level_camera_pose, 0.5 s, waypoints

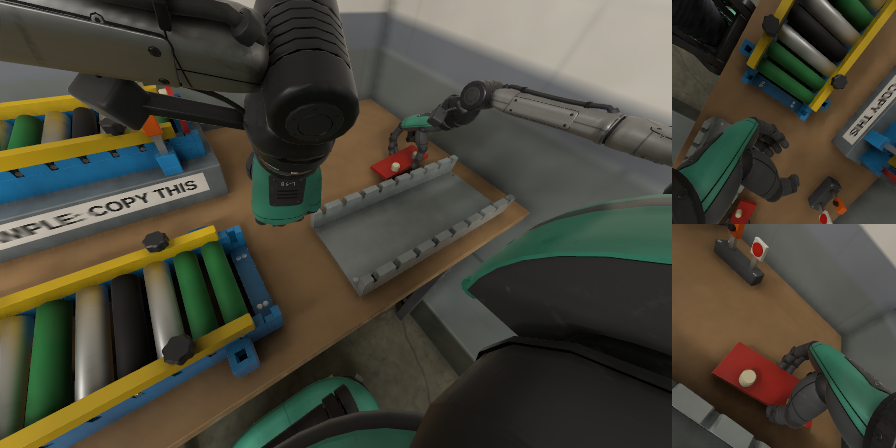R 215 365 549, 0 100 0, -62 0 78, 54, tips 15 10 124, 24 79 126, 7 79 125, -10 43 56, -22 42 51. L -78 228 264, -29 45 85, -4 -89 46, 42, tips 15 -18 124, 21 -75 125, 4 -75 125, -13 -76 122, -28 -78 109. Base. Head -32 42. Camera 1246, 7 77 64, 100 -9 0
R554591387500600500438500578054t500500500i500500500m500500500r500500500l500500500 L480557316471545585496411546042t500500500i500500500m500500500r500500500l500500500 B500500500 E500500

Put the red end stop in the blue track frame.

R549580384500600498438501579039t502530495i499484498m499486496l501499501 Lr500499500
